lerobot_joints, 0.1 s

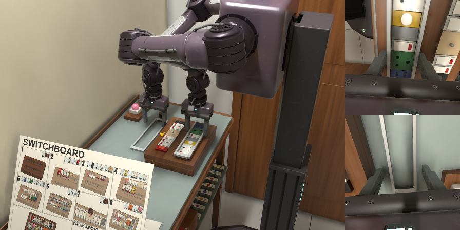R joints 75 26 -113 85 -59 -11 58, 448 -117 55, 0 1 -100, 100 1 0, 74. L joints 79 -9 -120 100 -64 -15 -71, 248 -75 92, 0 0 -100, 100 2 0, 59. Torso joints 846. Base. Camera -171 1081 935, 35 -77 -53, -91 -40 -1
{"right_j1.pos": 74.5, "right_j2.pos": 25.8, "right_j3.pos": -112.5, "right_j4.pos": 84.6, "right_j5.pos": -59.3, "right_j6.pos": -11.2, "right_j7.pos": 57.9, "right_grip.pos": 67, "left_j1.pos": 79.0, "left_j2.pos": -9.2, "left_j3.pos": -119.9, "left_j4.pos": 99.6, "left_j5.pos": -63.6, "left_j6.pos": -15.3, "left_j7.pos": -70.7, "left_grip.pos": 53, "t1.pos": 845.9, "forward.pos": 0.0, "left.pos": 0.0, "turn_left.pos": 0.0}

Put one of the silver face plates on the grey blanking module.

{"right_j1.pos": 74.5, "right_j2.pos": 25.8, "right_j3.pos": -112.5, "right_j4.pos": 84.6, "right_j5.pos": -59.3, "right_j6.pos": -11.2, "right_j7.pos": 57.9, "right_grip.pos": 67, "left_j1.pos": 78.7, "left_j2.pos": -9.4, "left_j3.pos": -120.2, "left_j4.pos": 99.0, "left_j5.pos": -63.3, "left_j6.pos": -15.4, "left_j7.pos": -71.0, "left_grip.pos": 44, "t1.pos": 846.0, "forward.pos": 0.0, "left.pos": 0.0, "turn_left.pos": 0.0}
